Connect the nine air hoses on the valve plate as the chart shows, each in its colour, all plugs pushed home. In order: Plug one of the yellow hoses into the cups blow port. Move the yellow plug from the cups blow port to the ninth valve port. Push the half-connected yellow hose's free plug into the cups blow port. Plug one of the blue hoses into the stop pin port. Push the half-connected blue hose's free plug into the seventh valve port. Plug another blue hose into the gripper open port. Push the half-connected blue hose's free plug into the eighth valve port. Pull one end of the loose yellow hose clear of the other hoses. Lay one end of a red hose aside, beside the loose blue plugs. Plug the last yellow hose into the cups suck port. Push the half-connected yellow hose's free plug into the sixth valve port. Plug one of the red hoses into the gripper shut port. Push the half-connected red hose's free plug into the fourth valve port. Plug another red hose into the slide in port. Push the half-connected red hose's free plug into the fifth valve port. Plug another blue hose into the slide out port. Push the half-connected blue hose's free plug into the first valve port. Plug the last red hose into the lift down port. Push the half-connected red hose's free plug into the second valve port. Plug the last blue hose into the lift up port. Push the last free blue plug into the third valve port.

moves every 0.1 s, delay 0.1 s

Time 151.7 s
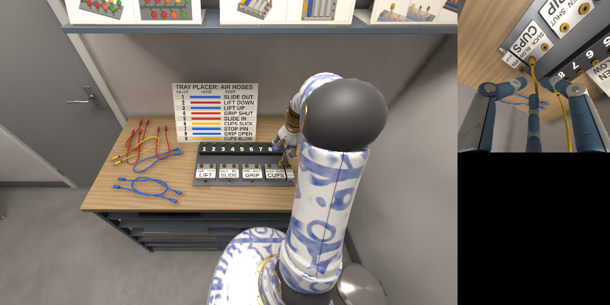C550 R556641375506599516473486595026t500479646i518511647m482511647e536537299 E500550

hold
hold
hold
R508492482500507501500t500504500i496497500m504498500
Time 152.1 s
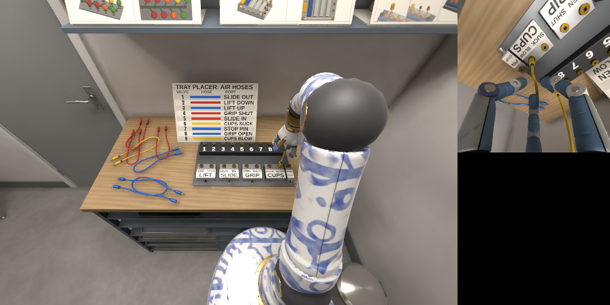C550 R556641375506599516473486595026t500479646i518511647m482511647e536537299 E500550

R516485466500514502500
R521487468501522504500t500504500i495497500m504497500
R522495483500529505500t500504500i495497500m504497500
R523500493500532505500t500504500i495497500m504497500
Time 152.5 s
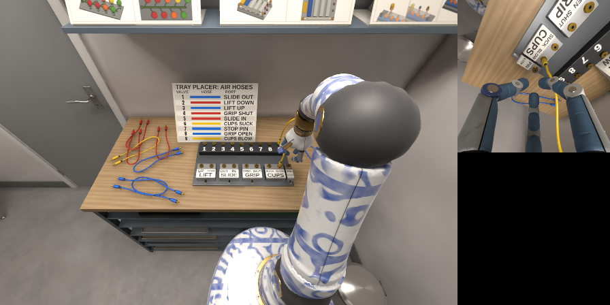C550 R563637365506599516497484599017t500483646i514508647m485509647e538534291 E500550

R523502496500533505500t500504500i495497500m504498500
R522502497500533505500t500504501i495497500m505498500
R521503499500532504500t500504501i495497500m505498500
R521505500500532504500t500505500i495497500m505497500
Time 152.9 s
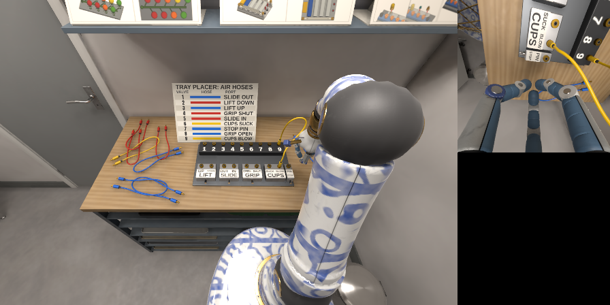C550 R573637364505599513544486589006t500488647i509505647m490506647e539535294 E500550

R521506501500533504500t500506500i496497500m505497500
R521507504500533503500t500503499i498499499m501499499
R521508507500532503500t500506497i492496495m506496496
R520509509500532503500t500510495i487493492m512493493
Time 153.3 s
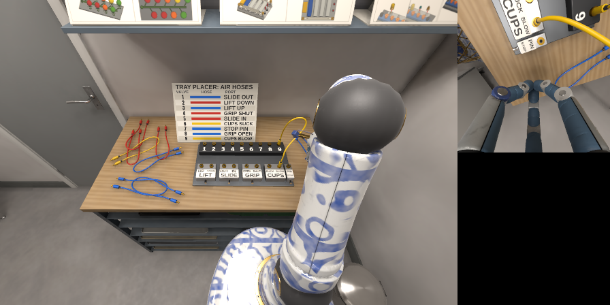C550 R582640365505599510581490558000t500492647i506504648m492504647e540538301 E500550

R520510510500532503500t500513493i483490489m516491490
R520512511500533503500
R520513511500532503500e502519527
R520513511500532502500
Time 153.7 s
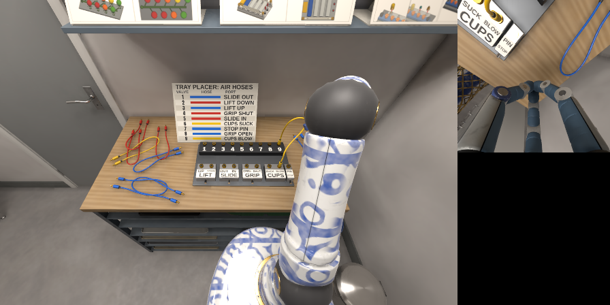C550 R592645370504600507599495514000t500493647i505503647m494503647e542545312 E500550

R519513511500532502500
R518514512500532502500
R518516514500533502500
R517518515499533501500
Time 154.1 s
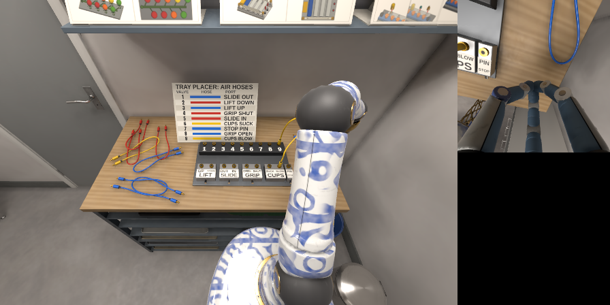C550 R601651374503600504594498467000t500493647i505503647m494503647e544555323 E500550

R518519515499533501500
R518521515500532501500
R517522515500532501500
R516523516500533501500
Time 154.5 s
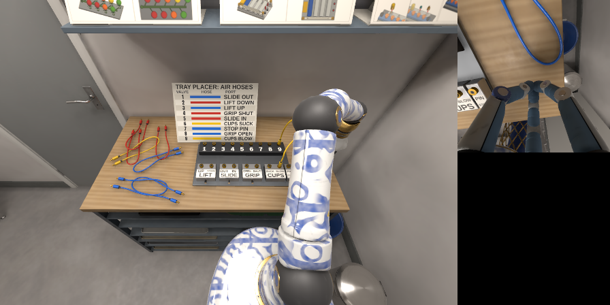C550 R609659380502600501568499427000t500493647i505503647m494503647e549568332 E500550

R515522516499531501500
R513518513499526500500
R509513510500519500500
R504507505501510500500
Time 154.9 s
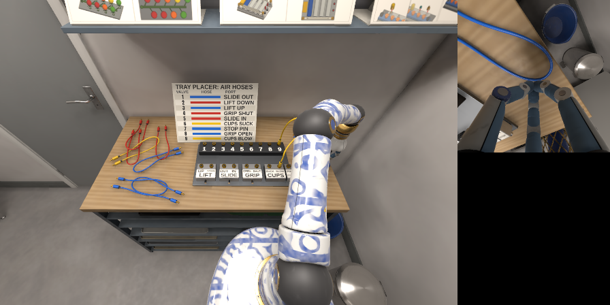C550 R614668385501600498533498406000t500493647i505503647m494503647e553579337 E500550

R502502502
hold
hold
R500513500500500499500
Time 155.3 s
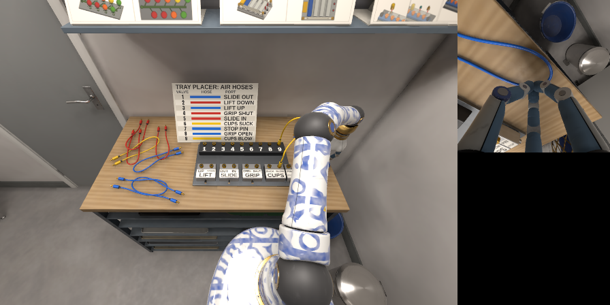C550 R615669386501600498528498404000t500493647i505503647m494503647e554580338 E500550

R501525498500501499500
R499522489
R497512477
R494504470
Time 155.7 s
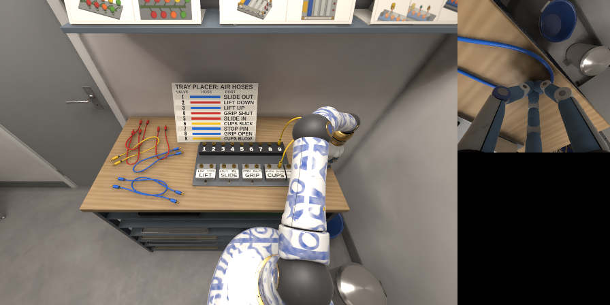C550 R615677381501600499527498404000t500493647i505503647m494503646e553580338 E500550

R494502467
R494501466e490482493
R494501466e491484493
R493501466
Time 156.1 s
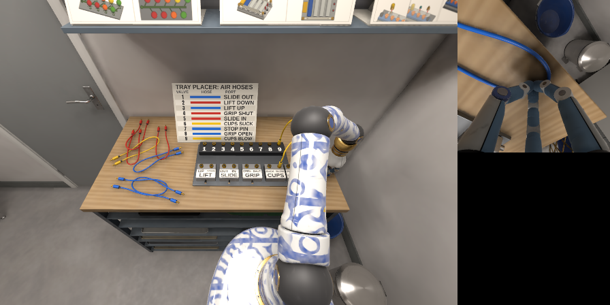C550 R612677368502600499527499404000t500493647i505503647m494502646e549572335 E500550

R493501466
R494501467
R495501468
R495500474
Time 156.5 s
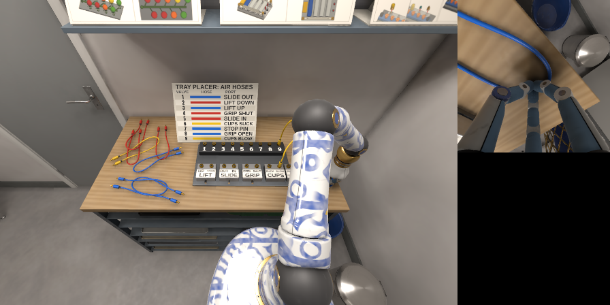C550 R610677354502600499527499404000t500493647i505503647m494502646e548565331 E500550

R496500480
R498500490
hold
hold
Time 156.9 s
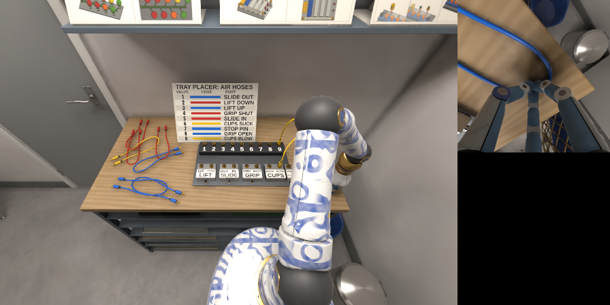C550 R609677349502600499527498404000t500493647i505503647m494503646e548562329 E500550

hold
R499479506502502500500t500510494i486492491m512494492
R497460515503505501500t500500498i497499496m502500497
R492463528503504501500t500488500i510506499m490506500
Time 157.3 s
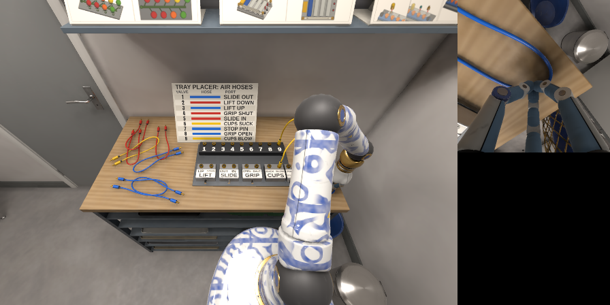C550 R608669352501600501524501403000t500492646i505503647m494503646e545559326 E500550

R488477540t500485500i514508499m487508500
R485485548i513508501
R483488547t500493500m492505501
R486491538
